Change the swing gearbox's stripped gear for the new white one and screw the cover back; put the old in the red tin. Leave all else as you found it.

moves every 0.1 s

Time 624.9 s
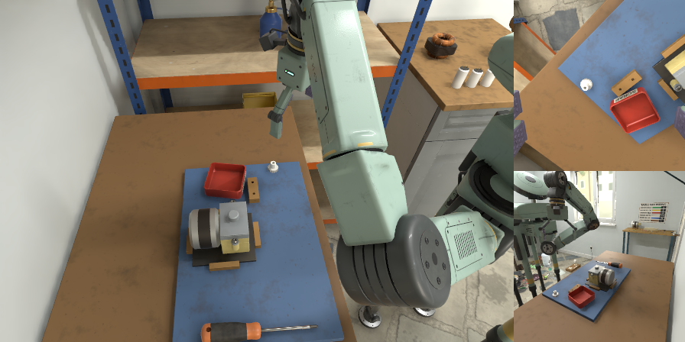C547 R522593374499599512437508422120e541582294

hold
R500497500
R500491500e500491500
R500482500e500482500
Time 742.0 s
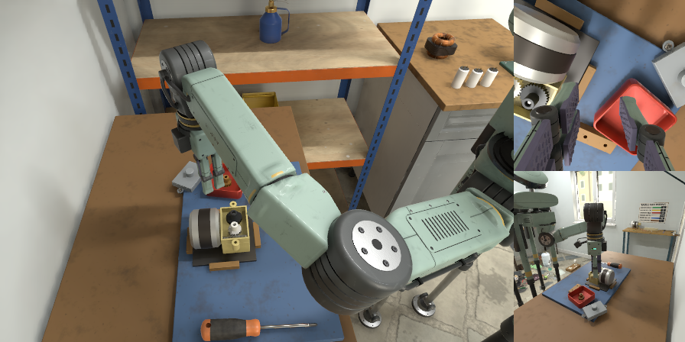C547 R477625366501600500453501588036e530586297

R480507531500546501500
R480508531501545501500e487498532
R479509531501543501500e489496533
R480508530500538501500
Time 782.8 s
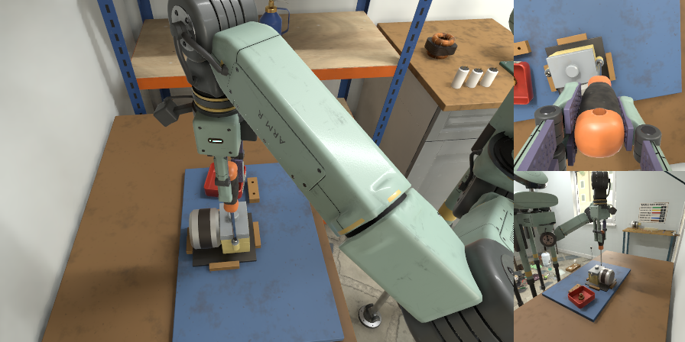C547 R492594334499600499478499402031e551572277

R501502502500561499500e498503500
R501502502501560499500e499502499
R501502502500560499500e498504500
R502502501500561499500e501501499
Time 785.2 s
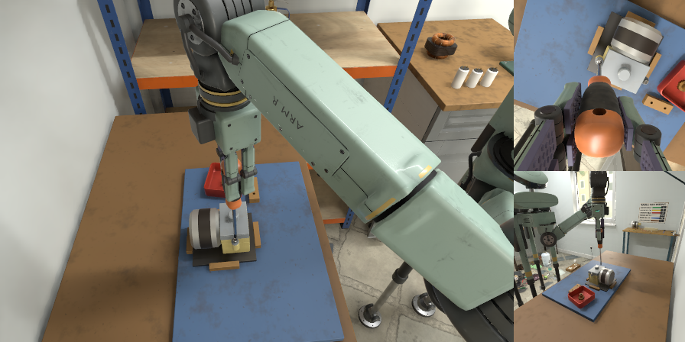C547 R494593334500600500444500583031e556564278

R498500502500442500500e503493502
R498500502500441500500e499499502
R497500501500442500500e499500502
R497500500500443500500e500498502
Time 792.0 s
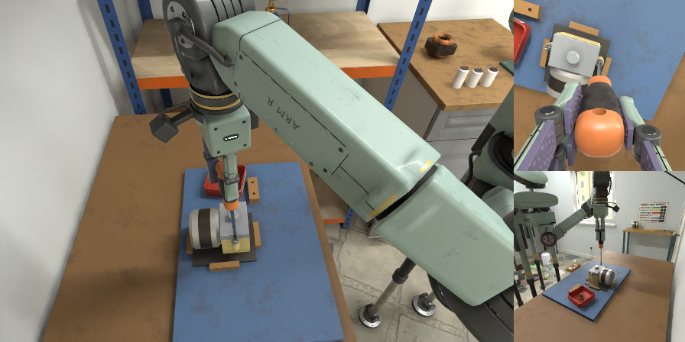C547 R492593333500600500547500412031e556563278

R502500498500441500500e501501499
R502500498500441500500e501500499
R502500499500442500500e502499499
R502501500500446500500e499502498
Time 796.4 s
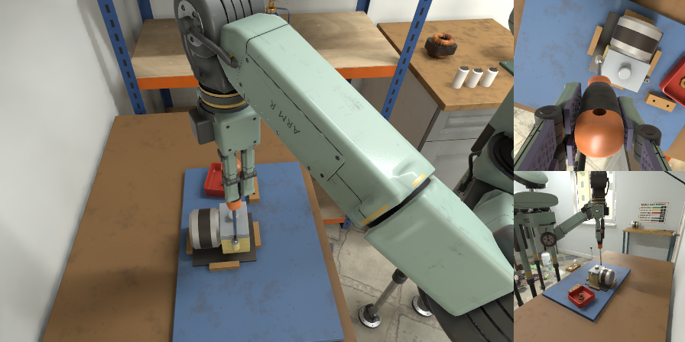C547 R494593335500600500446500584031e555566277

R498499502500445500500e507487504
R498499502500446500500e498500501
R497500501500447500500e498500502
R497501501500450500500e508486505
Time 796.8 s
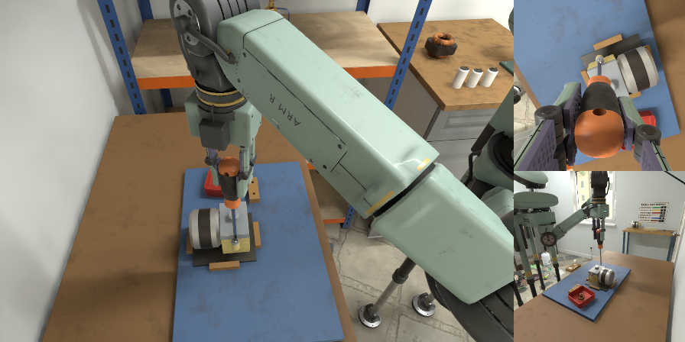C547 R493593335501600500402501520031e556563278

R499503500500469501500
R500505500500488501500
R500506500500498500500
R500504500500504500500
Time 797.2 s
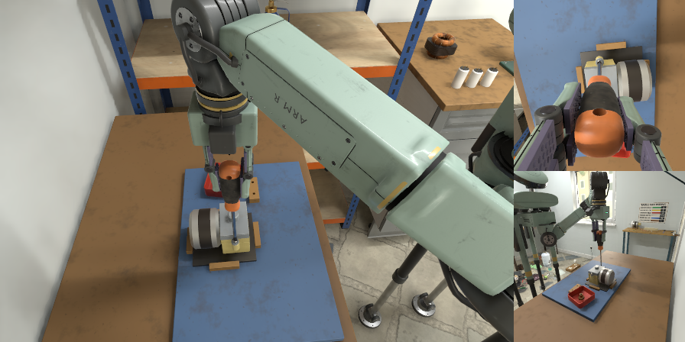C547 R493595335500600500400500502031e559560279

R501502500500524500500
R502502499500546500500
R503502499500556500500
R502502499500557500500
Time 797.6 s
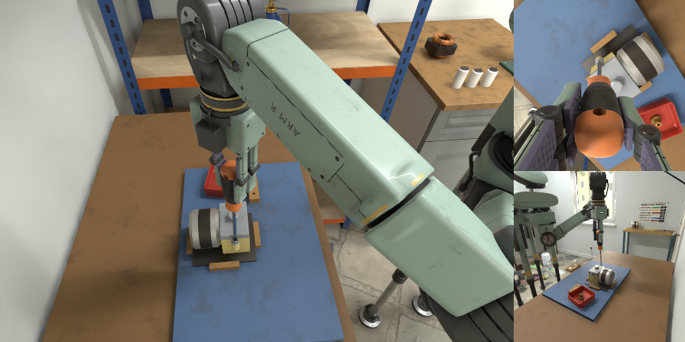C547 R494595335499600500421500562031e555566277

R501502499500535499500
R500502499501515499500
R500502500
hold
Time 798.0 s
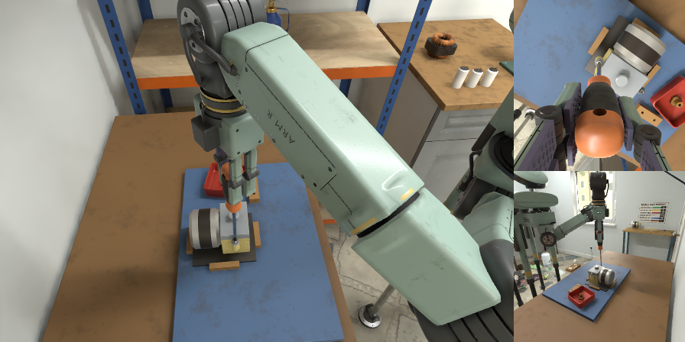C547 R494595335500600500437500578031e553570276

hold
hold
hold
hold
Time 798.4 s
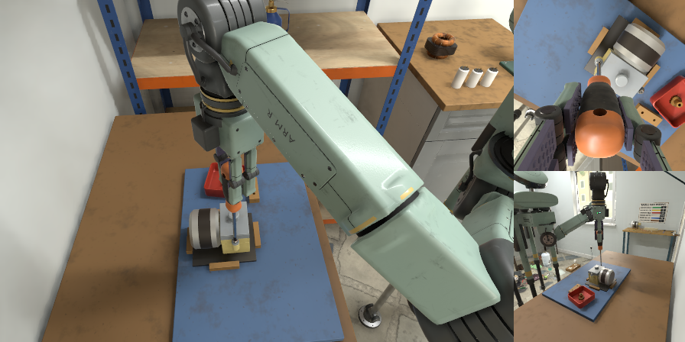C547 R494595335499600500437500578031e553570276

R500497500500494499500
R500492501500486499500
R499488501500472500500e508481507
R498487501500459501500
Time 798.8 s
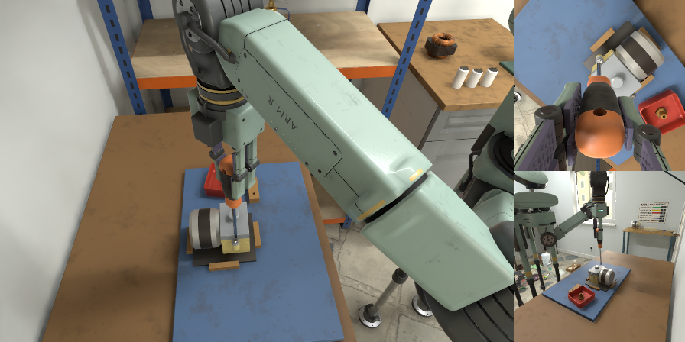C547 R494591335500600500416500554031e554566278

R498487502500450501500e507482508
R499489504500447500500e500491507
R500493507500444500500e497497506
R503497511500445500500e494501504
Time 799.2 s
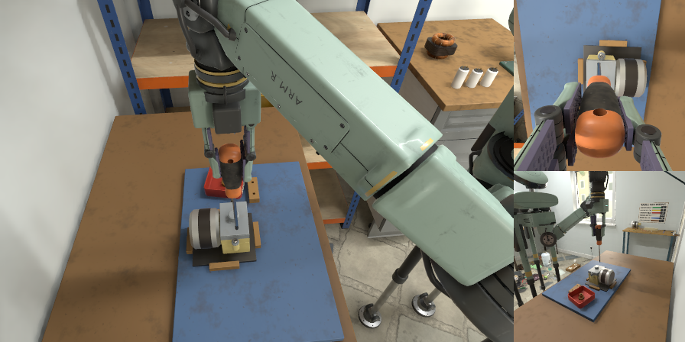C547 R494588337500600500403500478031e556561281

R504499512500445500500e497498504
R504500512500445500500e499497504
R505500511500444500500e497501503
R505500511500444500500e496502502
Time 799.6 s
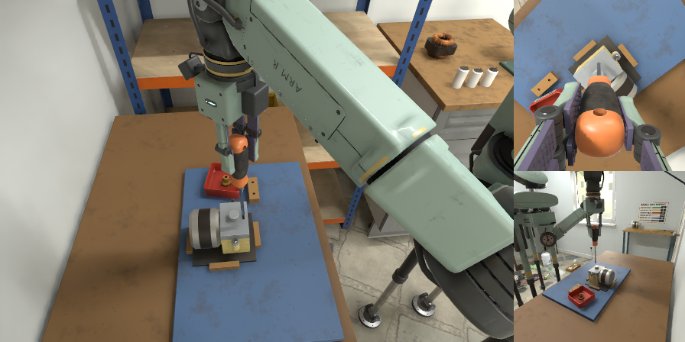C547 R496587342500600500451500413031e554561282

R505500511500444500500e497500503
R504500511500444500500e497499504
R501499510500443500500e494502505
R496499509500443500500e491503506
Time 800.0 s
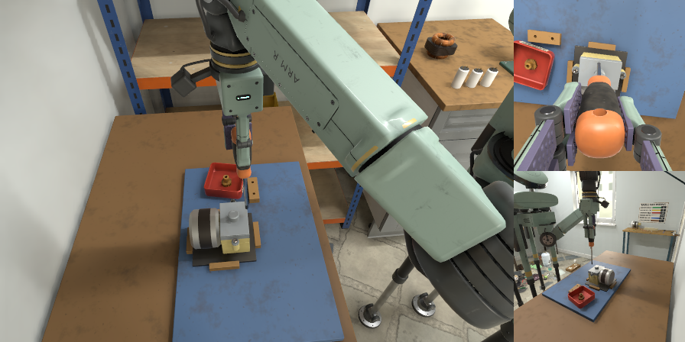C547 R497587347500600500532500405031e552561284

R494500509500443500500e493499508
R493501510500444500500e493499509
R493500511500444500500e491501509
R493500511500444500500e494498509
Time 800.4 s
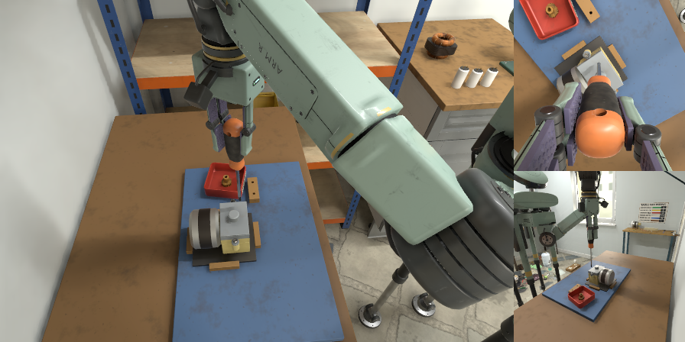C547 R494588351500600500592500460031e549561288

R494500510500447501500e495497509
R495499510500449501500e496497509
R496499508500461500500e498495508
R497500506500474500500e500494506
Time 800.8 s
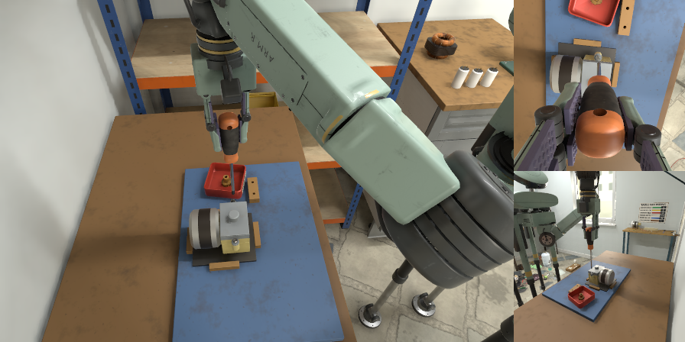C547 R492588355500600499597500524031e547559292

R498500503501488500500
R500500501501496500500
hold
hold
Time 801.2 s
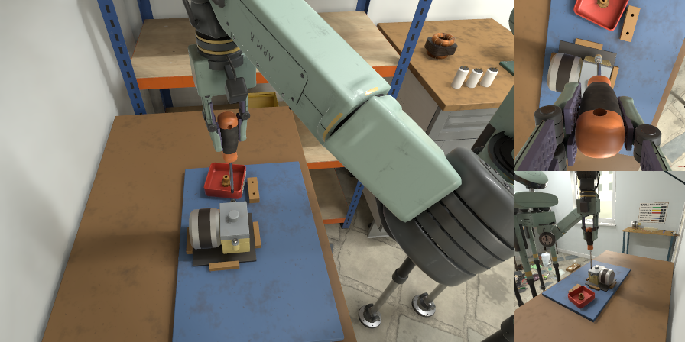C547 R491588356500600500595500531031e547558292

R500499500
hold
R500502500499505500500
R499508500499521500500
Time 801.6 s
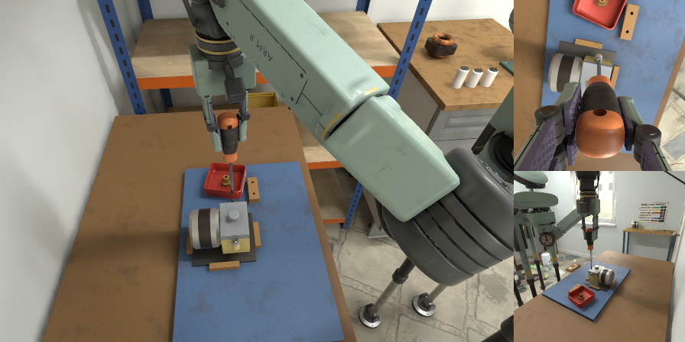C547 R491588356500600500597500524031e547559292

R499513499500533500500
R498512499501532500500
R499508499500523500500
R500507500500511500500
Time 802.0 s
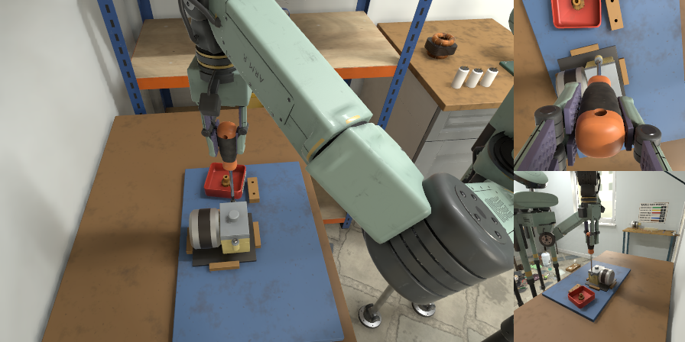C547 R491593355500600500599500483031e544564290

R500507501500511500500
R498504500500530500500
R497503501500549499500e486520502
R496503501500558499500
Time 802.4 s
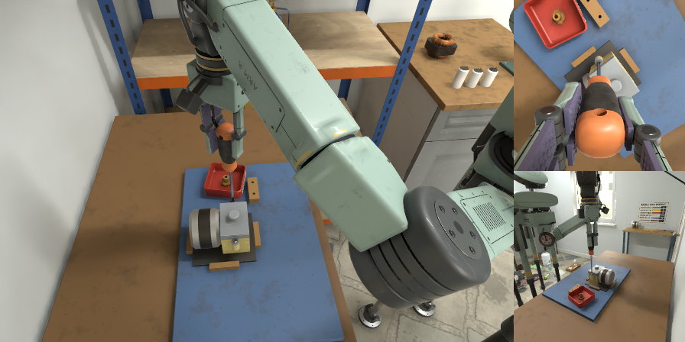C547 R490594356500600500578500437031e541569290

R497503502500560499500e493509503
R498503502500559500500
R498503503500559500500e499501501
R498503503500560499500
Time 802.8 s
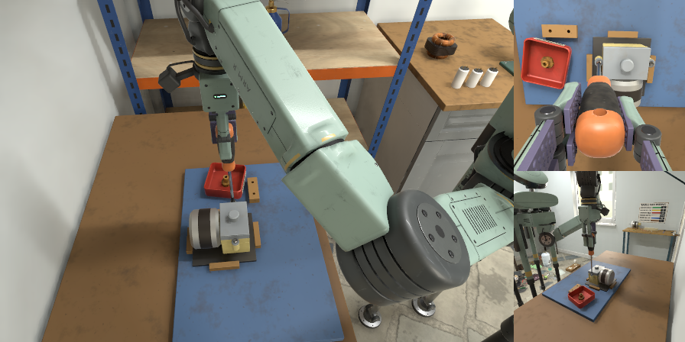C547 R489594357500600500500500400031e538572292

R499502503500559500500e500499501
R501502504500560500500e500500500
R501502503500560500500e501499500
R502502503500558499500e499503500
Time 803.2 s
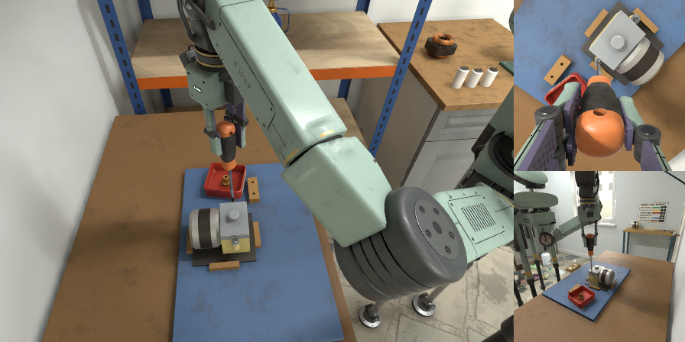C547 R490594358500600499422499437031e538572293

R502502502501558499500e500500499
R503502502500559499500
R503502501500560499500e501501498
R503502501500560499500e503498498
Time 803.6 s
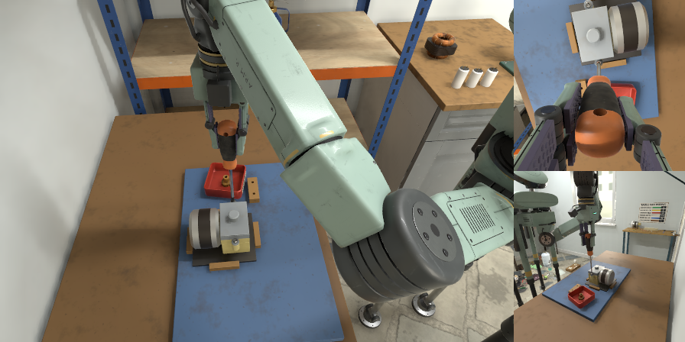C547 R491594359500600500402500519031e538572293

R503502500501560499500e503499497
R503502499500560499500e501503497
R503502498500559499500e501503496
R502502497500560499500e503500496
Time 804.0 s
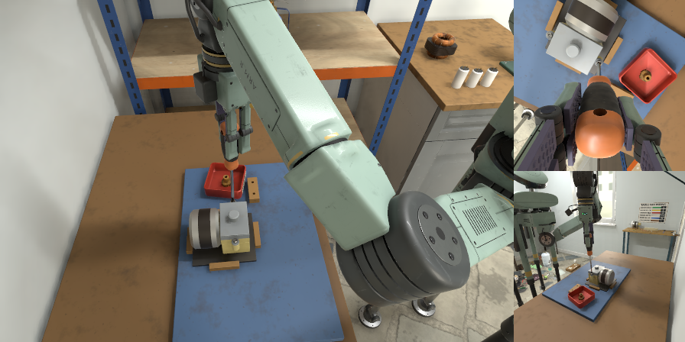C547 R492594358499600500453500588031e539572292

R502502497500560499500e502502496
R501502497500560499500e503499497
R500502497500551499500
R500502498500530499500e499503499
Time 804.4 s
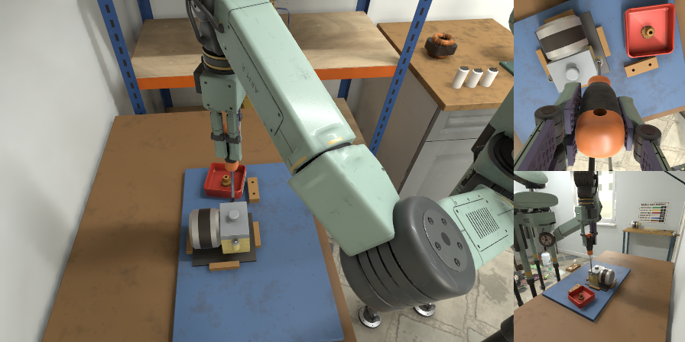C547 R492594357499600500530500596031e539572290

hold
hold
hold
hold
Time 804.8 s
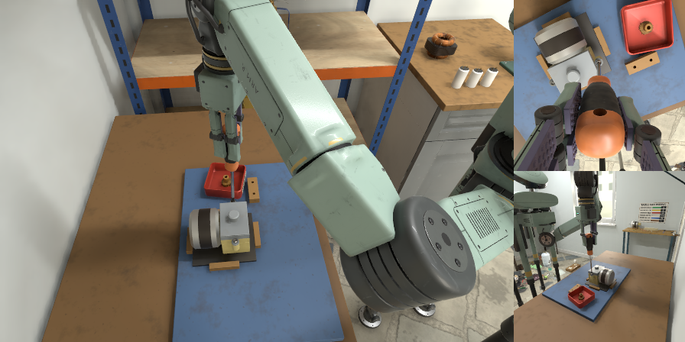C547 R492594357499600500533500594031e539572290

hold
R500497501500494499500
R500494501500485499500
R500494502500467500500
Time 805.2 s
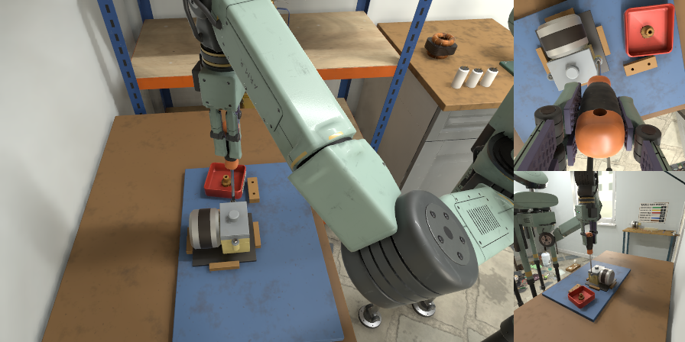C547 R492593357500600500518500598031e540571291

R500497503500451501500
R499499503500443500500
R498499502500443500500
R497499502500442500500e505490503
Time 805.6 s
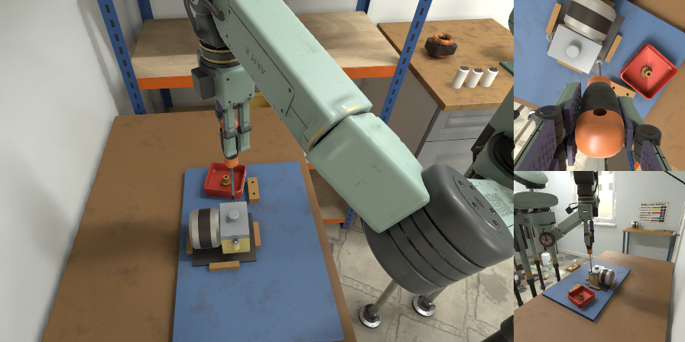C547 R492592358500600499438501579031e544563292

R497499502500442501500e499499502
R497500501500443500500e499500501
R497500500500442500500e499501501
R497500500500442500500e501499501
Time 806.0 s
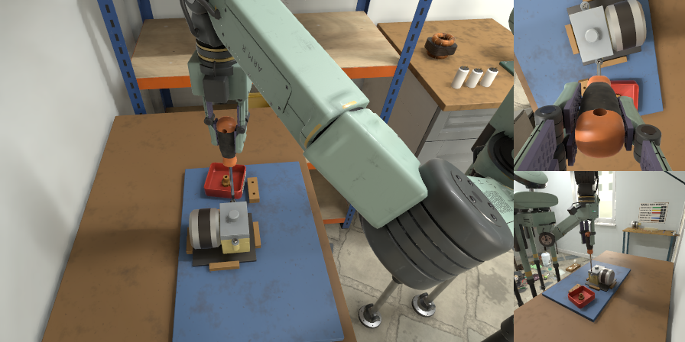C547 R491592359500600500400500504031e544563293

R497500499500442501500e500501500
R497499498500443501500e500501499
R498500498500443500500e500499500
R498500497500442500500e500501499
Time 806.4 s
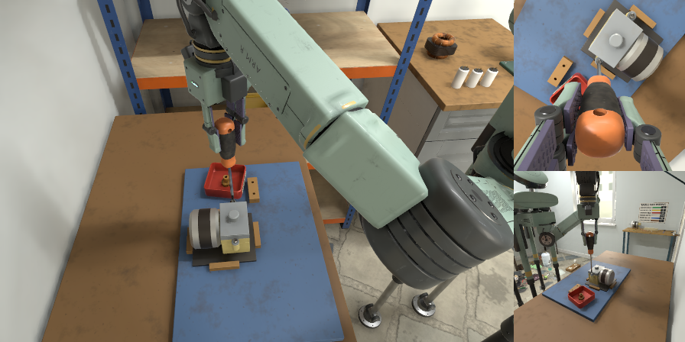C547 R489592358500600500432500427031e544563293

R499500497500443500500e502499499
R500500497500442500500e501501498
R500499497500441500500e502499498
R501500497500443500500e501500498
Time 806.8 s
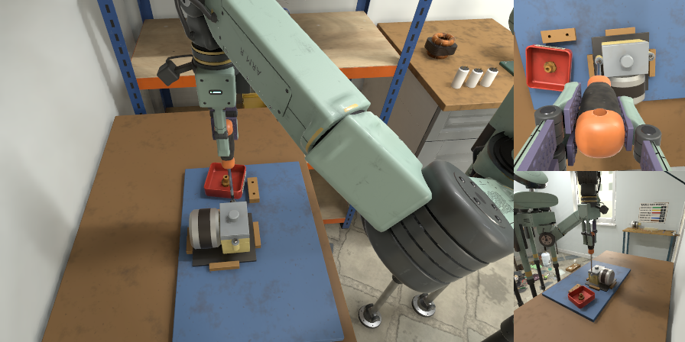C547 R489592357500600500511500401031e544563292

R502500497500442500500e501501498
R502500498500442500500e503499498
R502499498500442500500e501500498
R503499498500441500500e503498498
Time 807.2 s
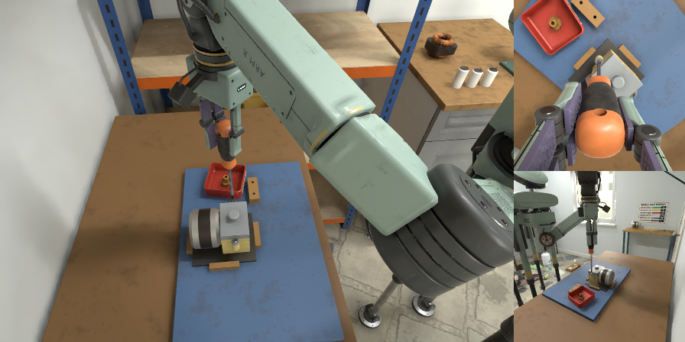C547 R490592356500600500583500444031e545563291

R503501499500445500500e501501498
R502504500500466499500
R501506500500488499500
R500506500500498500500
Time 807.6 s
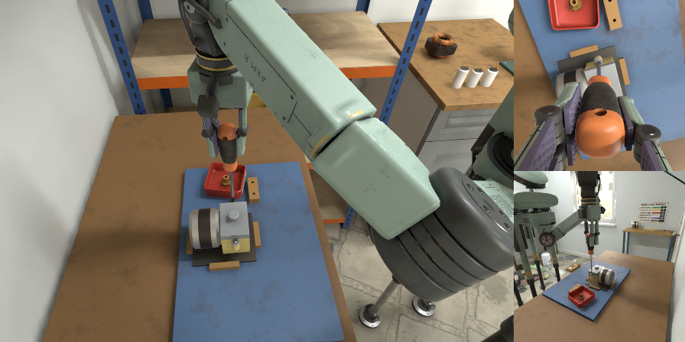C547 R491594355500600500598500482031e545563290

R500503500500504500500
R499502501500525500500
R497502501500547500500
R497502501500557499500
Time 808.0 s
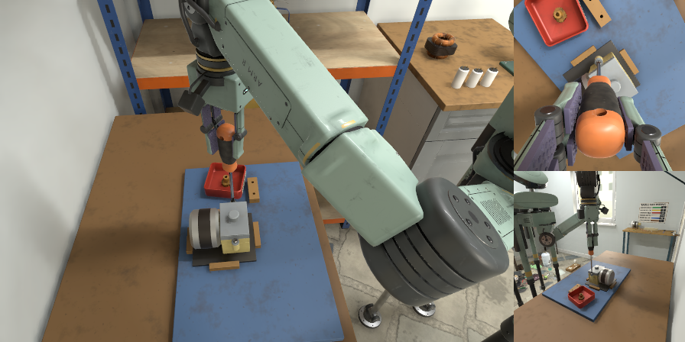C547 R490594356500600500580500440031e543566290

R497502502500560499500
R498502502500560499500
R498502502501559499500e495506501
R499502503501560499500
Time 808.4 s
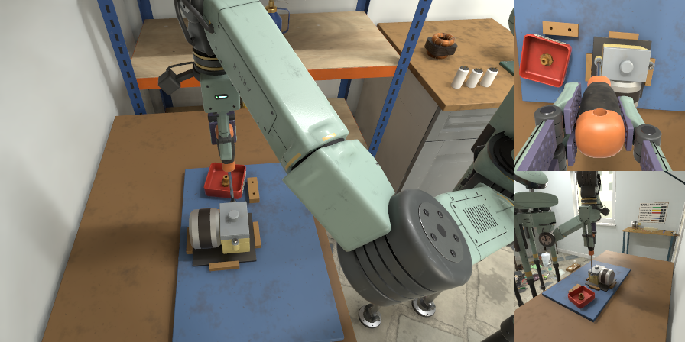C547 R489594356500600500506500400031e539571292

R500502503500561500500e499500501
R500502504500561500500
R500502503500559499500e500499501
R501502503500559499500
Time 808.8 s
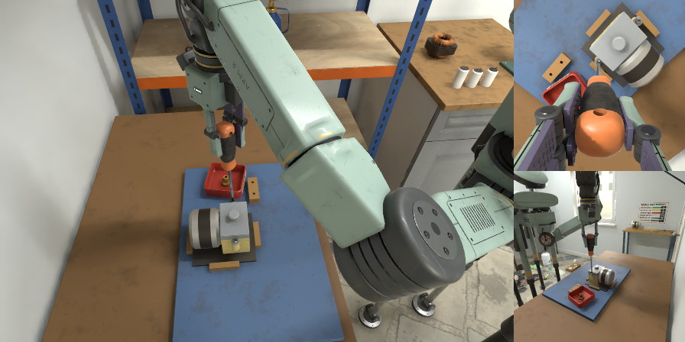C547 R489594358500600500426500433031e538572293

R502502502501560500500e502499498
R503502502500560500500
R503502501500559499500e501500499
R503502501500560499500e501500499
